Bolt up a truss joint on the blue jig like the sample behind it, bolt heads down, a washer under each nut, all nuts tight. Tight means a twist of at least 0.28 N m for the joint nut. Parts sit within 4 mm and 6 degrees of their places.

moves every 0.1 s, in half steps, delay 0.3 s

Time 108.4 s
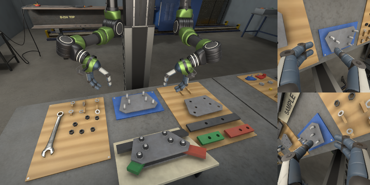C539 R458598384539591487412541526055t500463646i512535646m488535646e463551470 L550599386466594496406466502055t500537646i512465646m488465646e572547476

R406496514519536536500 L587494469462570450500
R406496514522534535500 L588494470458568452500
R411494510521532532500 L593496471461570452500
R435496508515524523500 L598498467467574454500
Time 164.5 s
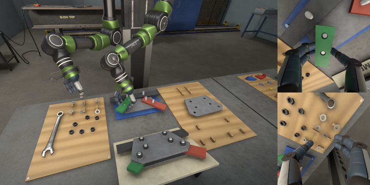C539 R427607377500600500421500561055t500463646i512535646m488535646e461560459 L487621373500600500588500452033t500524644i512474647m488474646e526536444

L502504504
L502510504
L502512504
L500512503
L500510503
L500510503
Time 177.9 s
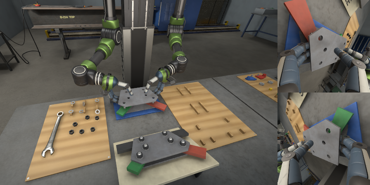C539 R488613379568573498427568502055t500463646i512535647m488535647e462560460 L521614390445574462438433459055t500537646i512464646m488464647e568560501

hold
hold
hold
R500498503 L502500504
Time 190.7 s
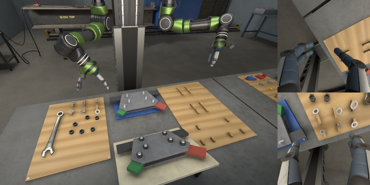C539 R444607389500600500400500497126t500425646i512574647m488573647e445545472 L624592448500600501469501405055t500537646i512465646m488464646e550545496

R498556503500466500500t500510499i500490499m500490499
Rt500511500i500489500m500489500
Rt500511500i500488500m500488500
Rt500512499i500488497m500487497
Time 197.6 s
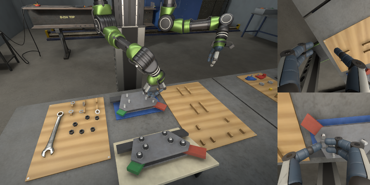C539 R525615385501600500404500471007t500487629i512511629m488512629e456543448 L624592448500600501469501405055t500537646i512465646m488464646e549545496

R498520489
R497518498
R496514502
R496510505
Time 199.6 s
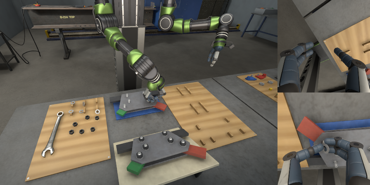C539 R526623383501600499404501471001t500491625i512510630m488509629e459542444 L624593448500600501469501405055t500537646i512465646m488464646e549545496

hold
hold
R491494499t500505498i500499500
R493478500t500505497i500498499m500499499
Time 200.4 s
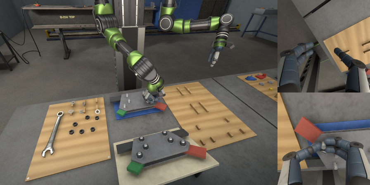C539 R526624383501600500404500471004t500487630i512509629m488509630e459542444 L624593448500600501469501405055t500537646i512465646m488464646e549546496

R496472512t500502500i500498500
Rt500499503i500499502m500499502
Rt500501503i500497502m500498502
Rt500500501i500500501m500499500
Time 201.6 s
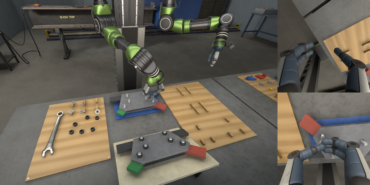C539 R522615385501600500404500471000t500495627i512505629m488505629e454544450 L624593448500600501469501405055t500537646i512465646m488464646e549545496

R361500508
R360500510
R357500511
R357498511
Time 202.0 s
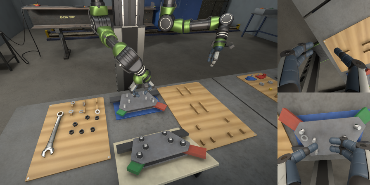C539 R506614385501600500404501471028t500477629i512522630m488522630e448545456 L624592448500600501469501405055t500537646i512465646m488464646e549545496

R358498509
R359496507
R360496506500502503500
R362498507
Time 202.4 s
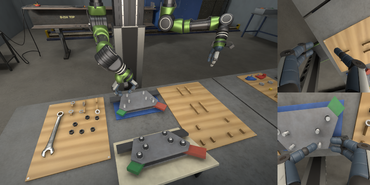C539 R484614387502600500404501471031t500475629i512523631m488524631e443545464 L624592448500600501469501405055t500537646i512465646m488464646e549545496

R367506508
R389526507
R414544507
R448540504
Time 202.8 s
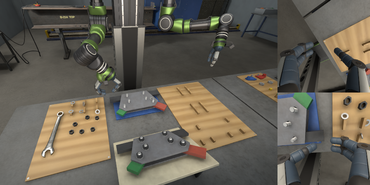C539 R462614387502600500404501472031t500475629i512523631m488524631e443545468 L624592448500600501469501405055t500537646i512465646m488464646e549545496

hold
R489510502
hold
hold
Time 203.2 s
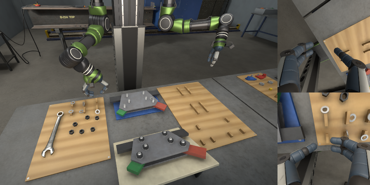C539 R446620388501600500404501472031t500475629i512523631m488524631e444545466 L624592448500600501469501405055t500537646i512465646m488464646e550545496

hold
R477476498
R450456494500502500500
R414458485500506500500
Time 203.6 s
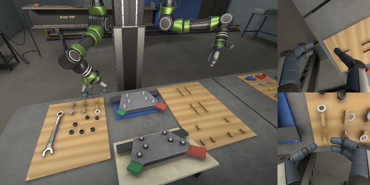C539 R445620388500600500404500472031t500475629i512523631m488524631e444545466 L624592448500600501469501405055t500537646i512465646m488464646e549545496

R388476481502508501500
R371492477502510501500
R368502479502510501500
R384522483
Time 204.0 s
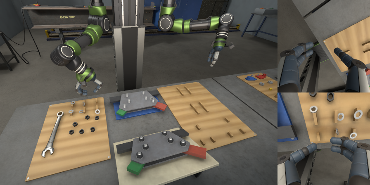C539 R435615386501600500403501474031t500475629i512523631m488524631e443545463 L624592448500600501469501405055t500537646i512465646m488464646e549545496

R411540487500506503500
R445538495
hold
hold
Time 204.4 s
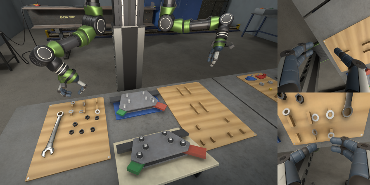C539 R418617383501600500402501478031t500475629i512523631m488524631e439545456 L624592448500600501469501405055t500537646i512465646m488464646e550545496

R499502502500500500500
hold
hold
R502516501
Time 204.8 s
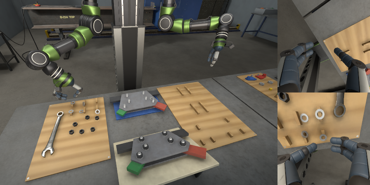C539 R413621382500600500402500479031t500475629i512523631m488524631e436544452 L624592448500600501469501405055t500537646i512465646m488464646e549545496

R503532502498500499500
R503542502
R503542502
R502536501
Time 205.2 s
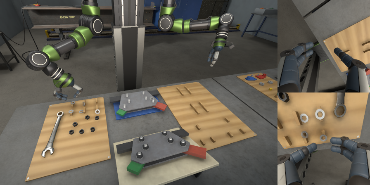C539 R413623382500600500402500479031t500475629i512523631m488524631e436544451 L624592448500600501469501405055t500537646i512465646m488464646e549545496

R502528501
R502518501
hold
hold
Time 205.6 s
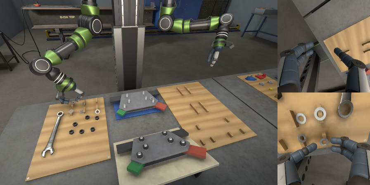C539 R414628382501600500402501479031t500475629i512523631m488524631e435544450 L624592448500600501469501405055t500537646i512465646m488464646e549545496

R499500502
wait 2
Rt500505500i500495500m500495500
hold
Rt500505500i500495500m500495500
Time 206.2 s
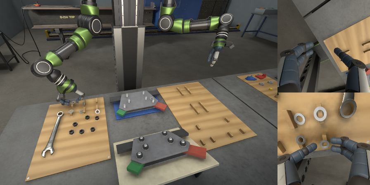C539 R414630382501600500402501479031t500475629i512523631m488524631e435544449 L624592448500600501469501405055t500537646i512465646m488464646e549545496

Rt500505500i500495500m500495500
Rt500505500i500495500m500495500
Rt500505500i500495500m500495500
Rt500505500i500495500m500495500
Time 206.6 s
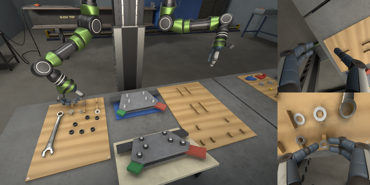C539 R414630382501600500402501479019t500481629i512518631m488518631e435544449 L624592448500600501469501405055t500537646i512465646m488464646e549545496

Rt500499500i500495500m500500499
Rt500501499i500499499m500499499
Rt500503498i500499499m500498499
R500496503
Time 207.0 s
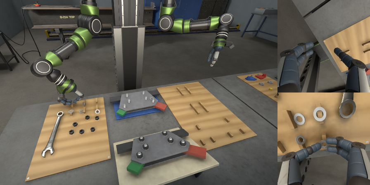C539 R414630382501600500402501479010t500486630i512512631m488514631e435544449 L624592448500600501469501405055t500537646i512465646m488464646e549545496

R500488503t500504498i500498499m500497499
R499482502t500504498
R500478500t500505497i500497498m500496498
R502462501
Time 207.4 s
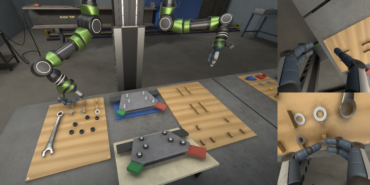C539 R414630382501600500402501479010t500486629i512512630m488514630e435544449 L624592448500600501469501405055t500537646i512465646m488464646e549545496

R506436502t500506497i500496498m500495498
R529424501
R564432499
R599454500500498500500t500507496m500494498
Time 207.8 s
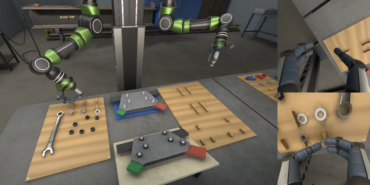C539 R414626382500600500402500479009t500486629i512512630m488514630e436544451 L624592448500600501469501405055t500537646i512465646m488464646e549545496

R622474502t500508495i500495498m500494497
R633486504500496500500
R637494505
R639496506
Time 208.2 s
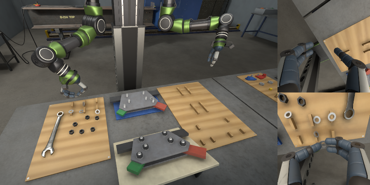C539 R427616382500600500402500479009t500486629i512512630m488513630e441545457 L624592448500600501469501405055t500537646i512465646m488464646e549545496

R639498506500498497500
R640498507500496497500
R640500507
R639500509
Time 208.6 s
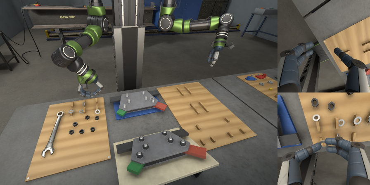C539 R446615382499600500403499477009t500486629i512511630m488513630e443545462 L624592448500600501469501405055t500537646i512465646m488464646e549545496

R639500512500498497500
R639498512500496497500
R641498510
R640500507500496497500
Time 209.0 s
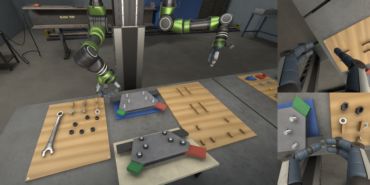C539 R468615383499600500403499476009t500486629i512511630m488513630e443545464 L624592448500600501469501405055t500537646i512465646m488464646e549545496

R639502506
R639504506500498497500
R641502503500498497500
R644500502500496497500
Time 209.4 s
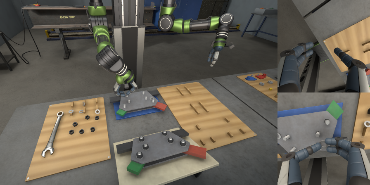C539 R490615384499600500404499474009t500486629i512511630m488513630e445545461 L624592448500600501469501405055t500537646i512465646m488464646e549545496

R645498503
R623496504t500509495i500496499
R578496504
hold
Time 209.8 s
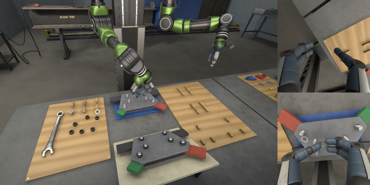C539 R515615385500600500404500472009t500486629i512511630m488513630e452544451 L624592448500600501469501405055t500537646i512465646m488464646e549545496

R512498501
hold
hold
hold
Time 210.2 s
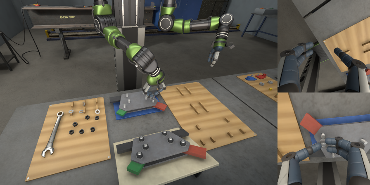C539 R525615385500600500404500472009t500486629i512512630m488513630e456543448 L624593448500600501469501405055t500537646i512465646m488464646e549545496

R499506494
R501512488
R502518484
R500520483
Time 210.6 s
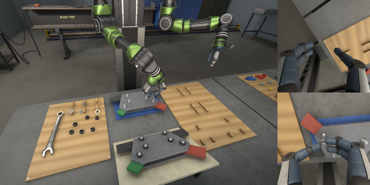C539 R525615385501600500404501472009t500486629i512512630m488513630e456543448 L624592448500600501469501405055t500537646i512465646m488464646e549545496

R499518487
R499516494
R498510499
hold
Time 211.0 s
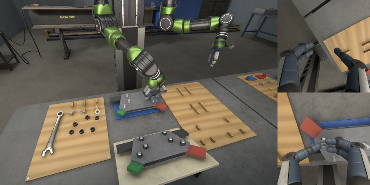C539 R526618383500600500404501472009t500486629i512512630m488513630e458542445 L624592448500600501469501405055t500537646i512465646m488464646e549545496

hold
hold
R493486510
R485476521
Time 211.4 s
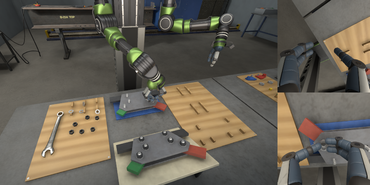C539 R526620382501600500404501472009t500486629i512512630m488513630e458542444 L624592448500600501469501405055t500537646i512465646m488464646e549545496

R471474541
R458482558500498500500
R451488568
R445492574
R445494574
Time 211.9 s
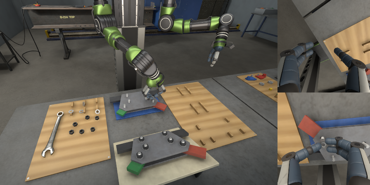C539 R523617386501600500404501471009t500486629i512512630m488513630e454544450 L624593448500600501469501405055t500537646i512465646m488464646e549545496

R447494570
R463494552
R478496531
hold
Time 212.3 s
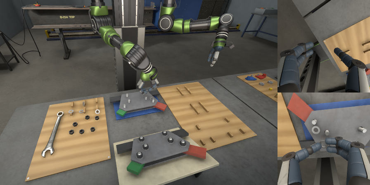C539 R516616396501600500404501471009t500486629i512512630m488513630e448545459 L624592448500600501469501405055t500537646i512465646m488464646e549545496

hold
hold
hold
R500506497
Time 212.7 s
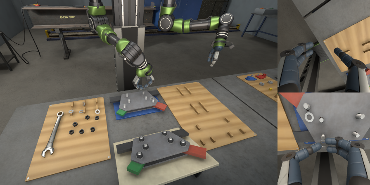C539 R512615402501600500404501471009t500486629i512512630m488513630e443545465 L624592448500600501469501405055t500537646i512465646m488464646e550545496

R501514491
R505520486
R505522486
R504520491
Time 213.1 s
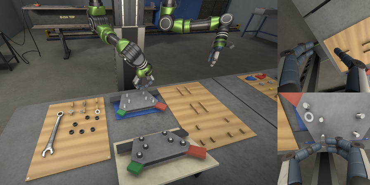C539 R512616402501600500404501471009t500486629i512512630m488513630e443545464 L624592448500600501469501405055t500537646i512465646m488464646e549545496

R502514497
R500512503
R499508504
R498508506
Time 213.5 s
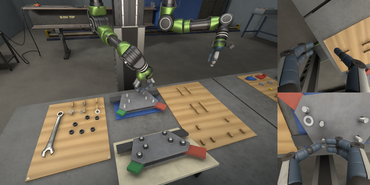C539 R513619400500600500404501471009t500486629i512512630m488513630e445545463 L624592448500600501469501405055t500537646i512465646m488464646e549545496

R498508506
R498508506
R496508505
R496508505
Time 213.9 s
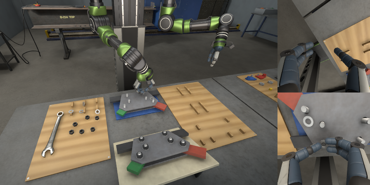C539 R513621400501600500404501471009t500486629i512512630m488513630e445545462 L624592448500600501469501405055t500537646i512465646m488464646e549545496

R496506502
R497508500
R498510499
R500512497
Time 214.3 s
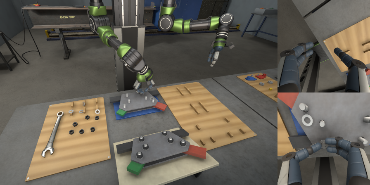C539 R513622401501600500404501471009t500486629i512512630m488513630e445545462 L624592448500600501469501405055t500537646i512465646m488464646e549545496

R500512500
hold
hold
R497502500
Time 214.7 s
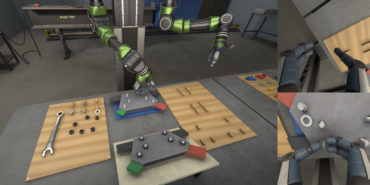C539 R513623400501600500404501471009t500486629i512512630m488513630e445545462 L624592448500600501469501405055t500537646i512465646m488464646e549545496

hold
hold
Rt500507496i500497499m500495498
Rt500502499i500499500m500498500
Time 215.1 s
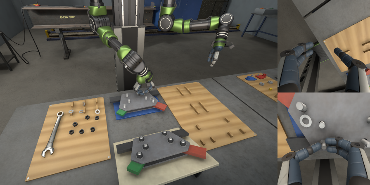C539 R513624400501600500404501471009t500486629i512512630m488514630e446545462 L624592448500600501469501405055t500537646i512465646m488464646e549545496

Rt500499500i500501500m500501500
Rt500498500i500502500m500502500
Rt500496500i500504500m500504500
R499500502t500495500i500505500m500505500
Rt500490500i500509500m500507500
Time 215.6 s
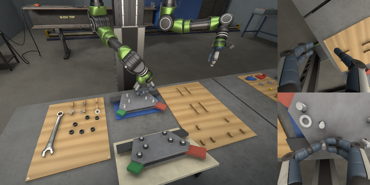C539 R513624400501600500404501471010t500486629i512512631m488514630e446545462 L624592448500600501469501405055t500537646i512465646m488464646e550545496

Rt500490501
Rt500492501
Rt500495501
R499498502
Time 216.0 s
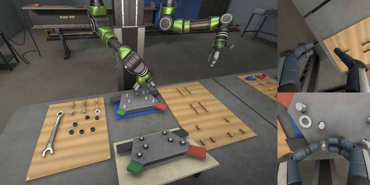C539 R513625400501600500404501471024t500478629i512519631m488520630e446545462 L624592448500600501469501405055t500537646i512465646m488464646e549545496

R499488502
R498476503499498502500t500499501
R499458502499490502500t500502500
R501448498500478500500t500504500
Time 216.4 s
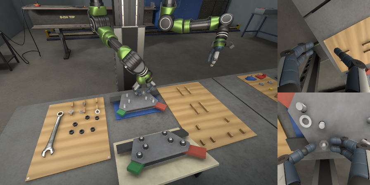C539 R513625400501600500404501471032t500473629i512522631m488522630e446545462 L624592448500600501469501405055t500537646i512465646m488464646e549545496

R504454495500454500500
R507468493500430500500
R510482490500412500500
R513490489502406501500
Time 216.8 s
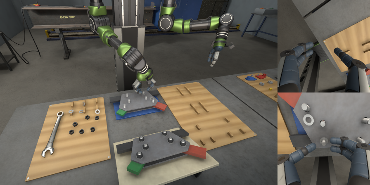C539 R513618400500600500407500464030t500475630i512522631m488522630e446545461 L624592448500600501469501405055t500537646i512465646m488464646e549545496

R510494490502402501500
R510496490502402501500
R509496491500402500500
R509498491497402498500
